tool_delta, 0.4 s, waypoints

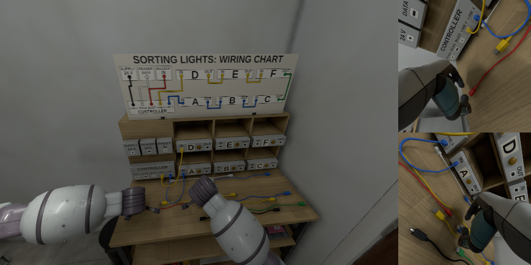R 85 640 485, 47 88 6, -12 0 99, 11, tips 24 36 133, 26 81 135, 9 54 93. L -334 660 432, -46 89 -8, 19 0 -98, 11, tips 24 -36 133, 26 -81 135, 9 -54 93. Base. Head 0 29. Camera 694, 0 48 88, 100 0 0

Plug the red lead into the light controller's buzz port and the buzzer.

R500500501500500500499t500500500i500499500m499500500 L511500516493499489501t500500500i500500500m500500500 B500500500
